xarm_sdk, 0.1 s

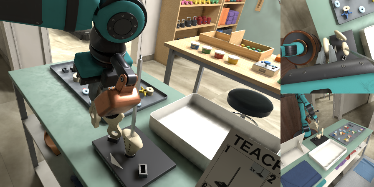R 534 -59 998, 2 37 -93, 100 -6 0, 11. Camera 337 -446 1268, 56 65 -52, 79 -60 10
arm.set_servo_cartesian([534.3, -59.0, 998.1, -179.7, -21.8, 86.6])
arm.set_gripper_position(88)

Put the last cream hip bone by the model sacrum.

arm.set_servo_cartesian([567.5, -132.1, 982.0, -179.6, -20.7, 68.1])
arm.set_gripper_position(1)
